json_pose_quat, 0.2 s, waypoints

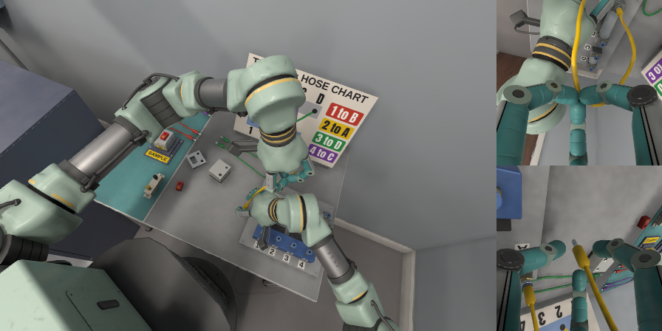R 440 30 102, -3 51 -86, -6 86 51, 35, tips 0 -26 146, 22 13 146, -22 13 146. L 481 -23 319, 11 -32 -94, 45 86 -24, 2, tips 0 9 134, 8 -5 134, -7 -6 134. Base. Camera 244 -64 765, 40 25 -88, 66 -75 9
{"right": {"position": [0.440, 0.030, 0.102], "rotation": [0.009, 0.031, -0.963, -0.267], "gripper": 0.035, "thumb": [0.000, -0.026, 0.146], "index": [0.022, 0.013, 0.146], "middle": [-0.022, 0.013, 0.146]}, "left": {"position": [0.481, -0.023, 0.319], "rotation": [0.091, 0.223, 0.960, -0.145], "gripper": 0.002, "thumb": [0.000, 0.009, 0.134], "index": [0.008, -0.005, 0.134], "middle": [-0.007, -0.006, 0.134]}, "base": [0.000, 0.000, 0.000]}

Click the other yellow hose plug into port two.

{"right": {"rotation": [0.008, 0.031, -0.963, -0.267], "gripper": 0.028, "thumb": [0.000, -0.022, 0.146], "index": [0.019, 0.010, 0.146], "middle": [-0.019, 0.011, 0.146]}, "left": {"gripper": 0.000, "thumb": [0.000, -0.001, 0.127], "index": [-0.004, 0.002, 0.124], "middle": [0.005, 0.003, 0.124]}}
